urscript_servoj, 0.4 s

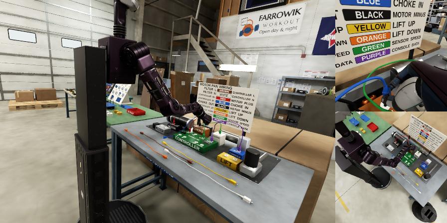R joints 27 17 -21 68 -2 -43 87, 640 -199 119, 48 40 -78, 64 -77 0, 2, tips 13 30 104, 13 50 105, 6 38 53, -9 36 47, -18 35 43. Torso joints 883. Base. Camera -330 -875 463, 64 73 -24, 77 -64 8
servoj([0.4659, 0.2969, -0.3597, 1.1941, -0.0336, -0.7517, 1.5099])
rq_move(250)
set_thumb([0.013, 0.030, 0.104])
set_index([0.013, 0.050, 0.105])
set_middle([0.006, 0.038, 0.053])
set_ring([-0.009, 0.036, 0.047])
set_little([-0.018, 0.035, 0.043])
set_torso([0.883])
set_base([0.000, 0.000, 0.0000])

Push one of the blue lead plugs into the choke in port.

servoj([0.4524, 0.2576, -0.3505, 1.1509, -0.1706, -0.6818, 1.5595])
rq_move(254)
set_thumb([0.014, 0.042, 0.100])
set_index([0.015, 0.038, 0.101])
set_ring([-0.009, 0.035, 0.047])
